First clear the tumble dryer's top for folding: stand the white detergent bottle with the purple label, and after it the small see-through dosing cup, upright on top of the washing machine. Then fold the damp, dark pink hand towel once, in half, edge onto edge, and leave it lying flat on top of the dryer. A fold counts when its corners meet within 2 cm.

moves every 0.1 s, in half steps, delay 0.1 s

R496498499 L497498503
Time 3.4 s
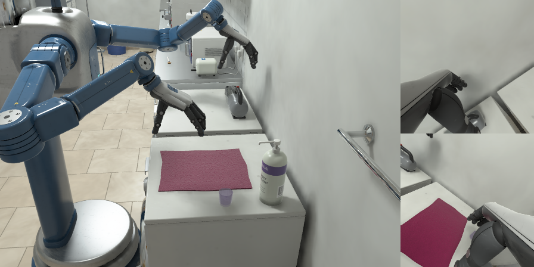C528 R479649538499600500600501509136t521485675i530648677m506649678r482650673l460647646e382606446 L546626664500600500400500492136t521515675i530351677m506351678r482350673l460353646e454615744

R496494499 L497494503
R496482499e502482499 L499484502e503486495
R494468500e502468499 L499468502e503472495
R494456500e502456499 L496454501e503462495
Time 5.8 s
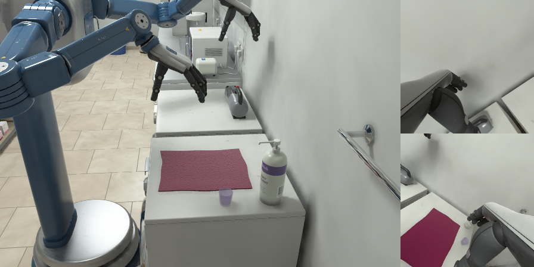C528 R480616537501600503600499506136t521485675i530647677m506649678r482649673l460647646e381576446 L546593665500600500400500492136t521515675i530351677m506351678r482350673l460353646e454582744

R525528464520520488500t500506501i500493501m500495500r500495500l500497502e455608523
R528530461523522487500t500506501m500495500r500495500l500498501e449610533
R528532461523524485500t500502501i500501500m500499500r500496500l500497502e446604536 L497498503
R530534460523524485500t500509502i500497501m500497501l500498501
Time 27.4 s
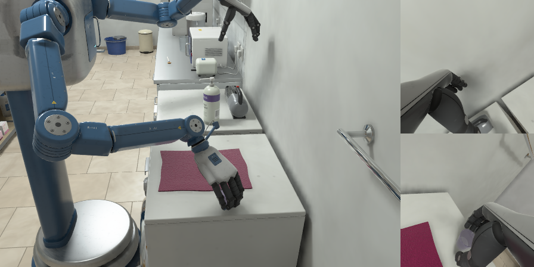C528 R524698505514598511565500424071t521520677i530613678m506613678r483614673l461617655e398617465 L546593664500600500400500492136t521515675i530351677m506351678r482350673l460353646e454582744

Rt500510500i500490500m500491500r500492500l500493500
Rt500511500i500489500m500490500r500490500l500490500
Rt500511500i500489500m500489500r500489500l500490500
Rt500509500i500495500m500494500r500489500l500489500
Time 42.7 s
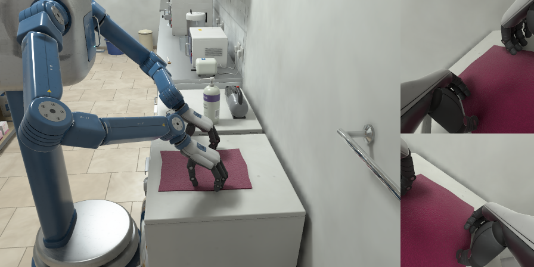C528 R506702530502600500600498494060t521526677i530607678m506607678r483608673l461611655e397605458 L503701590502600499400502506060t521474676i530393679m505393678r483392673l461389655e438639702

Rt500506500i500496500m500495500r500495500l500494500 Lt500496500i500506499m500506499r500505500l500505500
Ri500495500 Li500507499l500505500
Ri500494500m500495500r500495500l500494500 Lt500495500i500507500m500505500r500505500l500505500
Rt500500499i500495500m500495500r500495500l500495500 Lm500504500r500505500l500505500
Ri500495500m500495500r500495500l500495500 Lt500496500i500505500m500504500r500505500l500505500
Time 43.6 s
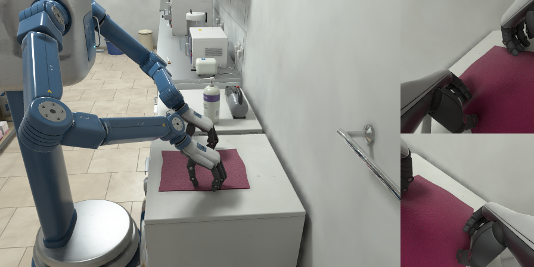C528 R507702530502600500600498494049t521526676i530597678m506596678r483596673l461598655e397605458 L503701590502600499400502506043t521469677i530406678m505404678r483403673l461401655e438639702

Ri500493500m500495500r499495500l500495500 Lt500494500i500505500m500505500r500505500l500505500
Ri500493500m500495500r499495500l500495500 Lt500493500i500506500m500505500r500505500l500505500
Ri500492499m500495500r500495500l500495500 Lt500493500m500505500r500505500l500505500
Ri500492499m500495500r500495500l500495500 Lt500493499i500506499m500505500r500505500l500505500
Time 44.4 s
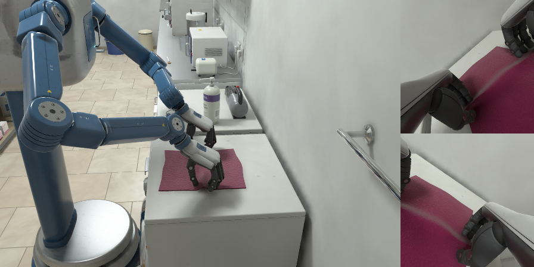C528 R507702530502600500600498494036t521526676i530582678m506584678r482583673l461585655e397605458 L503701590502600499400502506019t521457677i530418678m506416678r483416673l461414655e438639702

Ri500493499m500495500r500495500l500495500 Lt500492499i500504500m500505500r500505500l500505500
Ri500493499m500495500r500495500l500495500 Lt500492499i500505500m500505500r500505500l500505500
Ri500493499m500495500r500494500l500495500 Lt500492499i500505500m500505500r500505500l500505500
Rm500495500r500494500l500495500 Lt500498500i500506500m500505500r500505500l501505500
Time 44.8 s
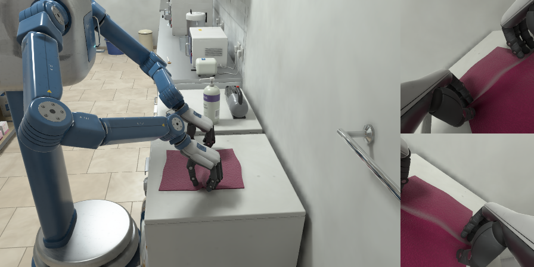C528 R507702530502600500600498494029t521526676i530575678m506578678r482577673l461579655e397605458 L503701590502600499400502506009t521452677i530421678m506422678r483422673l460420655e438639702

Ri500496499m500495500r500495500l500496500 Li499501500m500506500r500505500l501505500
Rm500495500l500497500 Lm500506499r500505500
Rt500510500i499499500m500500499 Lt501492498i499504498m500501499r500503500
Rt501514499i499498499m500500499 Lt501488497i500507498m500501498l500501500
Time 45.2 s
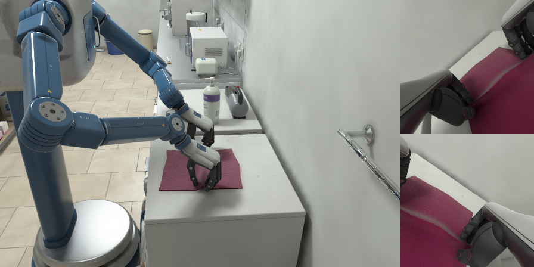C528 R506702530502600500600498494023t521527676i530570677m506571678r482570673l461573655e397605458 L503701590502600499400502506005t521452678i530423679m505428679r482429673l461426655e438639702

Rt501518499i499495499m500498499 Lt502484496i500509497m501502498
Rt501514498i500494498m500496499
Rt500511499m500496500
Rt500509499m500496500
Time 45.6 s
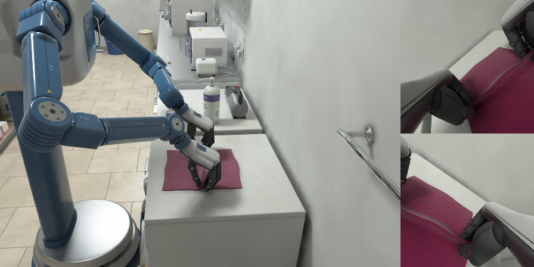C528 R506702530502600500600498494007t522540676i529567677m506570677r482570673l461573655e397605458 L503701590502600499400502506003t521450677i530425678m506426678r483430673l461427655e438639702

hold
Rt500509498
Rt500510498
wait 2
R497482503 L499482502
R499460502 L499458504
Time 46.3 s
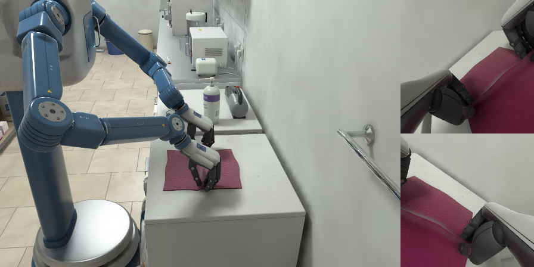C528 R506701530502600500600498494004t522542676i530567677m505569678r482570673l461573655e397604458 L503700590502600499400502506003t521450677i530424678m506425678r483430673l461427655e438638703

R506438500 L505438503m500504498e521476500
R513426501 L514428504e528468496
R526418503 L526422505e531464493
R538416504 L539420506e535462490
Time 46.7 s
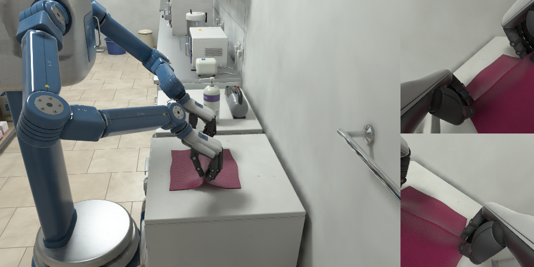C528 R510687530503600500600497494004t522542676i530567677m505568678r482570673l461573655e398599456 L506685591503600499400503506003t521449677i530425678m506425679r483430673l461427655e443633703

R546414502 L547416505e534458488
R548416501 L550416507e534456488
R546416502 L548418507e534454488
R542422503 L542424509
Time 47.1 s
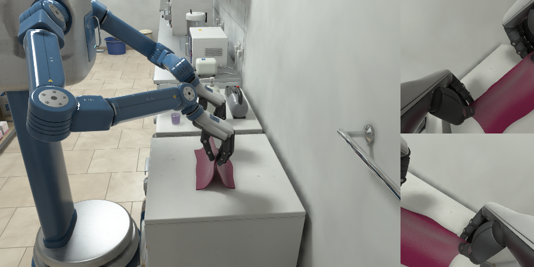C528 R520669530502600500600498494004t522542676i530567677m505568678r482570673l461573655e404596457 L517668591502600499400502506003t521449677i530425678m506425679r483430673l461427655e450623702

R536434502 L533436507
R523454502 L522454506
R510476499 L510478506
hold
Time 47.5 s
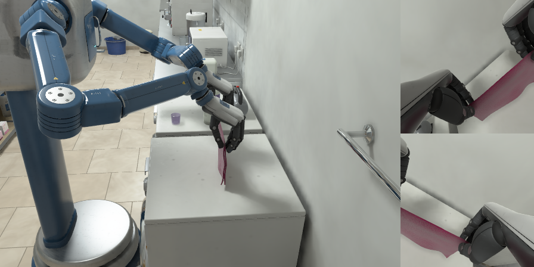C528 R526659531502600500600498495004t522542676i530567677m505568678r482570673l461573655e408595458 L523658592502600499400502506003t521449677i530425678m506425679r483430673l461427655e454619701

hold
Lt501487496
L497500505
hold
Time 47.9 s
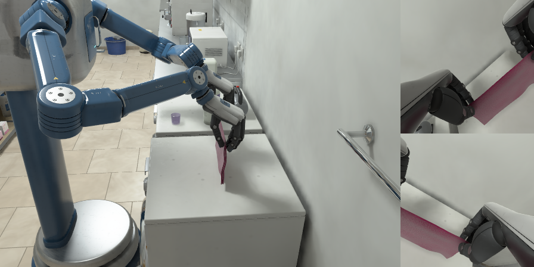C528 R526659530502600500600498495004t522542676i530567677m505568678r482570673l461573655e408595458 L523658592502600499400502506004t521449677i530425678m506425679r483430673l461427655e454618701

hold
hold
hold
hold
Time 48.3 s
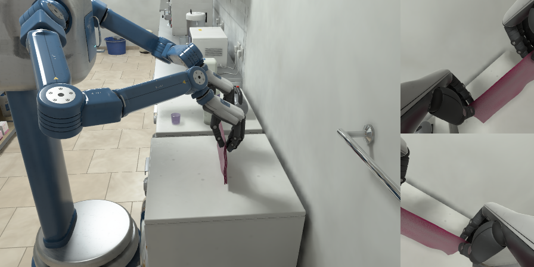C528 R526659531502600500600498495004t522542676i530567677m505568678r482570673l461573655e408595458 L523658592502600499400502506003t521449677i530425678m506425679r483430673l461427655e454618701

hold
hold
hold
hold
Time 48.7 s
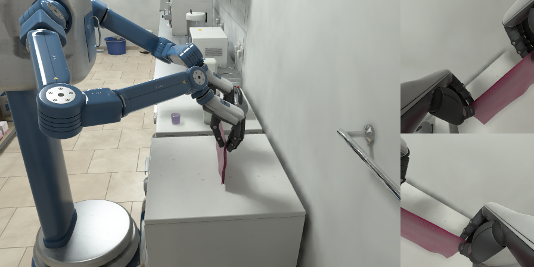C528 R526659530502600500600498495004t522542676i530567677m505568678r482570673l461573655e408595458 L523658592502600499400502506003t521449677i530425678m506425679r483430673l461427655e454618701

hold
R479516498499502496500 L478516504501500496500
R460534497500502494500 L459534501502500493500
R445544497500500492500 L444546499502500491500e479532508
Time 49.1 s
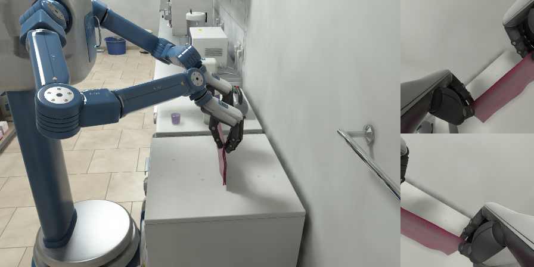C528 R524662530504600500600496494004t522542676i530567677m505568678r482570673l461573655e407595458 L521660592504600499400504506003t521449677i530425678m506425679r483430673l461427655e453619702

R441548496501498489500 L440550500501500489500e476532511
R436556495501500487500 L436556501501500489500e472538510
R434560496501500487500 L434560500501500489500e469540507
R431562497501500487500 L432562500501500489500e466542505
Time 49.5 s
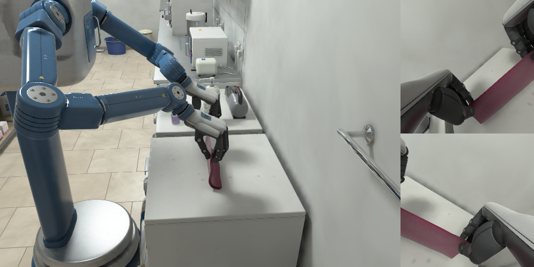C528 R510674529513599500599487494004t522543676i530568677m505568678r482570673l461573655e395592452 L507673591513599500401513506003t521449677i530424678m506424679r483430673l461427655e446629705

R431560497501500487500 L432560500501500487500e466540503
R431560497499498490500 L432560500501500487500e465540501
R432558496499498490500 L431560499501500487500e466538499
R432556496501500487500 L434556500501500489500e468536497
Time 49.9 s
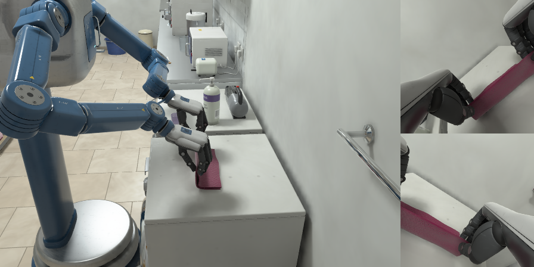C528 R499685529521598501598479494004t522543676i530568677m505569678r482570673l461573655e388591450 L495684590522598500403522506003t521449677i531424678m506424679r483430673l461427655e440635706

R435550497501500489500 L438550501501500489500e470532496
R443542497500500492500 L442540502502500491500e472528495
R449534498500500492500 L446534501502500491500e475524492
R454528498500498492500 L454528500502500493500e479520493
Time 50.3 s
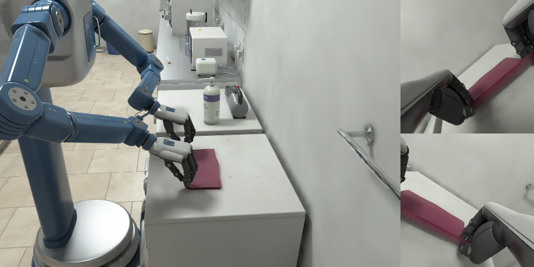C528 R486695528530595501595470493004t522543676i530568677m505569678r482570673l461573655e381592449 L483694590531595501405530506003t521449677i531424678m506424679r483430673l461427655e432644706

R460522499500498494500 L461524501500500494500e484518494
R475514499 L476514503
hold
L497500503
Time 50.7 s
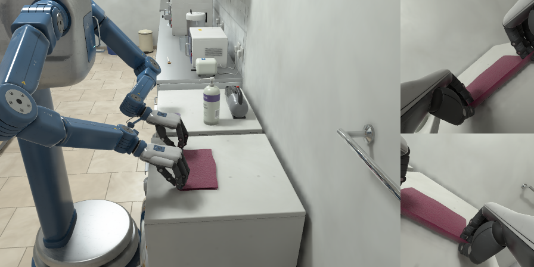C528 R481698528534594502594467494004t522543676i530568677m505569678r482570673l461573655e378592449 L478697589534594501406534506003t521449677i531424678m506424679r483430673l461427655e430646705

hold
hold
Ri499496499m501498499 Li499508498
Rt500507498i499502500m500504499r500505500l499505500 Lt501492498i499503499m500501499r499495500l499495500
Rt499503500i500513502m500513500r500513500l499512500 Lt500501499i499494499m500493499r499486501l500491500
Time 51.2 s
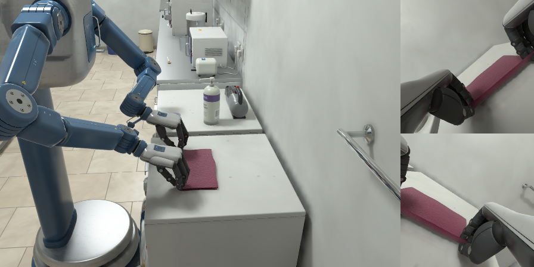C528 R481698528533594502594467494004t522543676i530568677m505569678r482570673l461573655e378592449 L478697589533594501406533506003t521449677i531424679m506424679r483430673l461427655e430646705

Rt499501500i500521501m500518500r501511499l500516500 Lt500507499i500487499m500487499r501489499l499486500
Ri500520500m500516501r500514500 Lt500508500i500487499m500488499r501486500l500490500
Ri500512499r500509500l501509500 Lt500507500l500490500
Ri500504500 Li500497500m500498500r499493500l500493500
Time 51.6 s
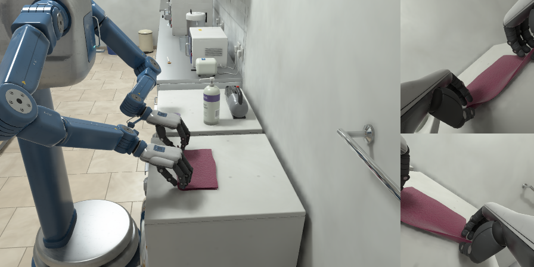C528 R481698528533594502594467494022t521544676i530588678m506588678r482586672l461589655e378592449 L478697590533594501406533506022t521455676i530412678m506411678r483414673l461413655e430646705

Ll500495500
R497498503 Li500501500
R494498502500500506500 L494500502500500506500
R490500501497502513500 L490500501500500515500
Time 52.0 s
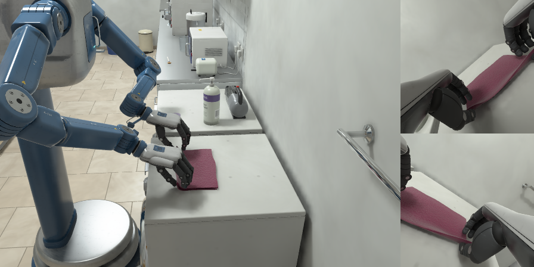C528 R481699528533594502594467494025t521543676i530589678m505589678r482590673l461593655e378592449 L478697590533594501406533506025t521457676i530410678m506411678r482410672l461407655e430646705

R487500499498502521500 L486500502498500521500
R482502501499500527500 L482502501497500528500
R473500501499498527500 L475502501499500527500
R465498501498500523500 L466498499500500521500e500500494
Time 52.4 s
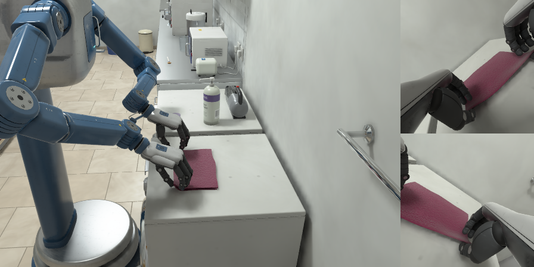C528 R477700527516599501599484494025t521544676i530589678m505589678r482590673l461593655e381588448 L474699590515599500401515506025t521457676i530411678m506411678r482410672l461407655e429647706

R458496499498500515500 L458496499499500513500e496502495
R453492496498500509500 L452492501500500508500e493506496
R459470489500500500500 L459470509500500500500e497502503
R474440480500500492500 L471442521500500492500e507492510
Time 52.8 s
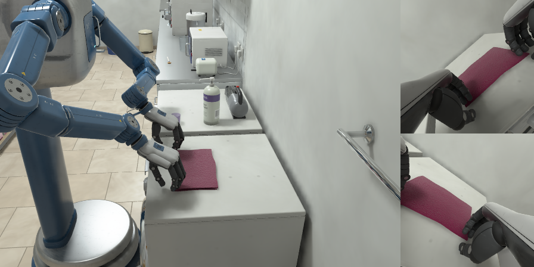C528 R469700527506600500600494494025t521544676i530589678m505589678r482590673l461593655e381584447 L465699589506600500400506506025t521457676i530411678m506411678r482410672l461407655e428648705

R489420474500498485500 L488420530501500487500e517482516
R500410471501500483500 L497412534501500483500e523476516
R506410469501500483500 L503410534503500482500e525474514
R505418472501500483500 L503418532504500484500e524476510
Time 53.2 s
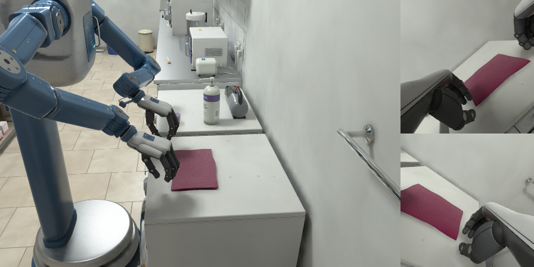C528 R466682520518598500598482494024t521544676i530589678m505589678r482590673l461593655e379557444 L462681596518598500402518506025t521457676i530411678m506411678r482410672l461407655e431643711

R504436476501500487500 L503436524503500487500e521478507
R502454485500500492500 L500456516502500491500e515484502
R500476494 L501476510503500495500
R498492501501500498500 L499490504501500498500
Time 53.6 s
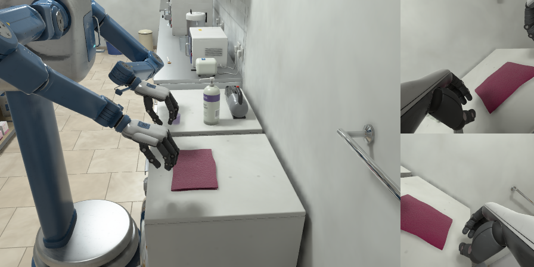C528 R468669516526597501596474494024t521544676i530589678m505589678r482590673l461593655e378545445 L463669600526597500404526506025t521457676i530411678m506411678r482410672l461407655e434640712

hold
hold
R498496501
hold
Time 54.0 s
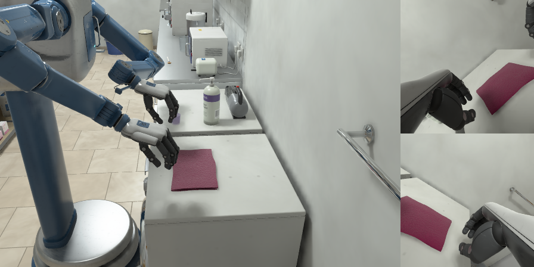C528 R468669516526596501596474494024t521544676i530589678m505589678r482590673l461593655e378545445 L463668600526596501404526506025t521457676i530411678m506411678r482410672l461407655e434640712

hold
hold
hold
hold
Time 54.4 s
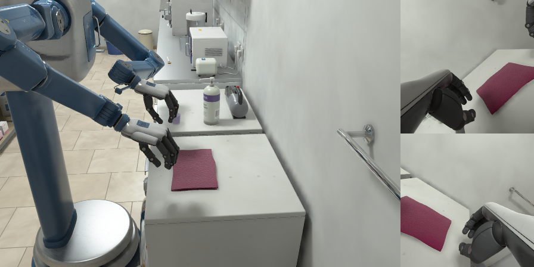C528 R468669516526596501596474494024t521544676i530589678m505589678r482590673l461593655e378545445 L463668600526596501404526506025t521457676i530411678m506411678r482410672l461407655e434640712

hold
hold
hold
hold
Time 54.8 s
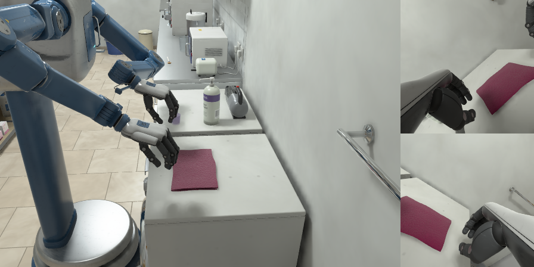C528 R468669516526596501596474494024t521544676i530589678m505589678r482590673l461593655e378545445 L463668600526596501404526506025t521457676i530411678m506411678r482410672l461407655e434640712

done
